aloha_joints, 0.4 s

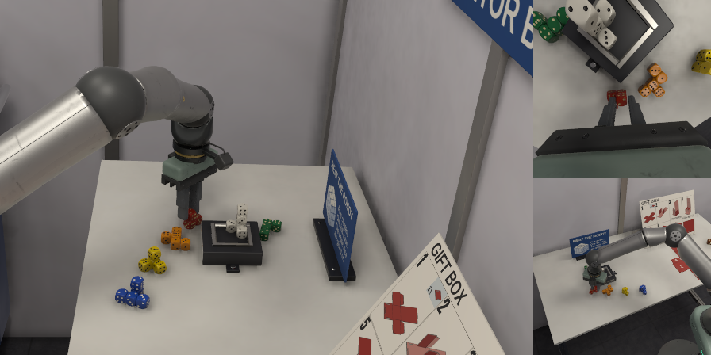R joints 50 57 46 78 -43 63 -65, 609 -253 38, 0 0 -100, -92 39 0, 22. Torso joints 523. Base. Camera -645 -651 843, 86 17 -48, 24 -97 9
[0.876, 0.994, 0.807, 1.355, -0.747, 1.106, -1.140, 0.20, 0.523, 0.000, 0.000, 0.000]

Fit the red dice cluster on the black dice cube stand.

[0.878, 0.987, 0.810, 1.354, -0.742, 1.113, -1.143, 0.09, 0.523, 0.000, 0.000, 0.000]
